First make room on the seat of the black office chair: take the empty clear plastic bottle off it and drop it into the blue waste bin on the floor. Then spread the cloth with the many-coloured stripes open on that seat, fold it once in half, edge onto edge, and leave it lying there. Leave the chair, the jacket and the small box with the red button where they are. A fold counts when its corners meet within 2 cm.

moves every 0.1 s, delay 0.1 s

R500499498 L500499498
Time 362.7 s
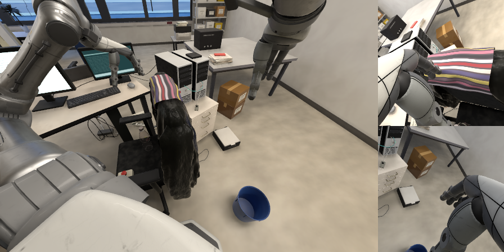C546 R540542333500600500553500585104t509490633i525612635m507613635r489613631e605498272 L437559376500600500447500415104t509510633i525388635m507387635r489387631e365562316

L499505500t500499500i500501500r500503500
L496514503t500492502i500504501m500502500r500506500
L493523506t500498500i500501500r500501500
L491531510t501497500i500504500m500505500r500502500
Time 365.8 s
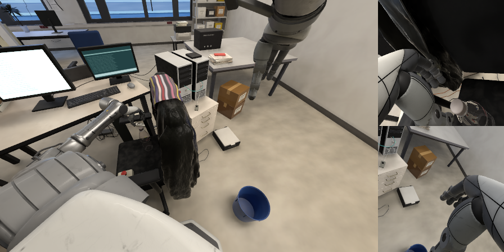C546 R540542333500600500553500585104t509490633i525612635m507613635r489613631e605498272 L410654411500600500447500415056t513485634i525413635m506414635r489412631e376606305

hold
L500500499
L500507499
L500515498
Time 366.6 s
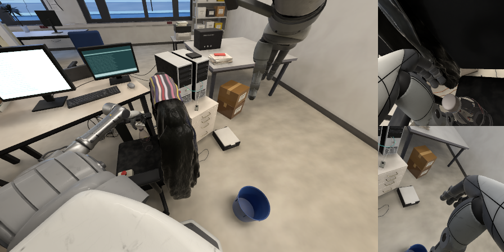C546 R540542333500600500553500585104t509490633i525612635m507613635r489613631e605498272 L409664411500600500447500415054t513484634i525414635m506414635r489413631e378610305

L500518499t500499500i500501500r500501500
L500513499t500497500i500504500m500504500r500502500
L501506499t500497500i500505500r500503500
Lm500504500
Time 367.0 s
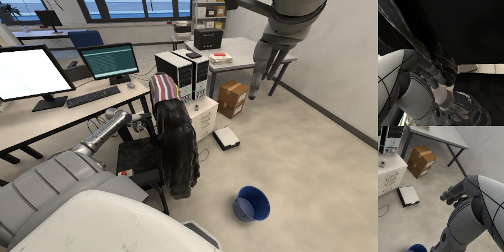C546 R540542333500600500553500585104t509490633i525612635m507613635r489613631e605498272 L409672411500600500447500415048t513481634i525417635m506417635r489418631e380613304

Lt500496500m500501500
Lt501487498i500507499m500503500r500504500
Lt500499500i500502500r500503500
Lt500500501i500504501m500505501r500505500
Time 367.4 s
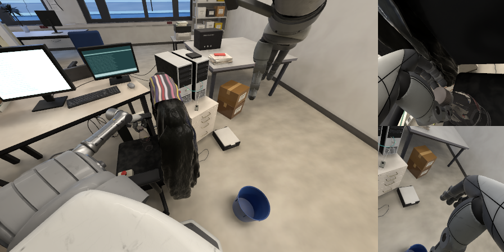C546 R540542333500600500553500585104t509490633i525612635m507613635r489613631e605498272 L409672411500600500447500415037t515474633i525422635m506419635r489421631e381613304

Lt500499501i500506500m500507500r500505500
Lt501493501i500505500m500509500r500505500
Lt501496500i500506500m500505500r500505500
Lt500501500i501500500m500501500r500505500
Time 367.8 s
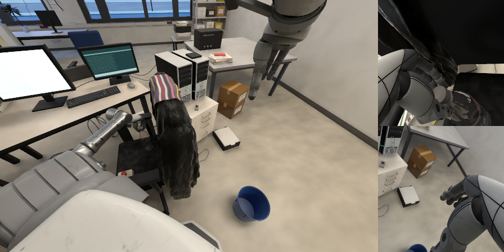C546 R540542333500600500553500585104t509490633i525612635m507613635r489613631e605498272 L409672411500600500447500415027t515471635i525429636m506428635r489428631e381613304

Lt501489497i499505498m500502499r500505500
Lt502477493i499510496m500505498
L500499499t503471490i498515495m500508497
Lt502477492i498513496m500507497
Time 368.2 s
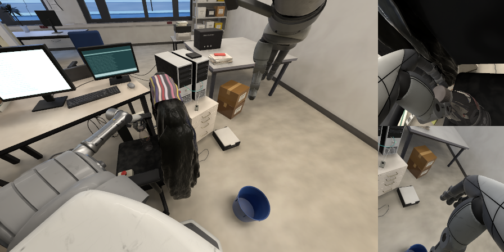C546 R540542333500600500553500585104t509490633i525612635m507613635r489613631e605498272 L409672411500600500447500415024t515469634i525430635m506428635r489433631e381613304

Lt501483495i498511497m500506498
Lt501484495
Lt501483495
Lt501483495
Lt501483495
Lt501483495
R501501498 L500497498t501483495
R501509497500502503500 L498488498499499498500t501483495
